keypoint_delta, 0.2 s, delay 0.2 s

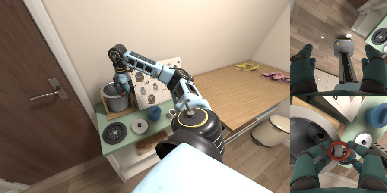R -120 385 474, 0 100 0, 82 0 -57, 36, tips 19 -25 131, 19 27 131, -19 27 131, -19 -26 131. L -402 236 51, 0 100 0, 57 0 82, 112, tips 19 66 131, 19 -66 131, -19 -66 131, -19 66 131. Base. Head -56 41. Camera 567, 0 66 75, 100 0 0

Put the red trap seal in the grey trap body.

R465482515516500502497501527t500508498i500489497m500487497r500511497 L500500500500500500500500500 B500500500
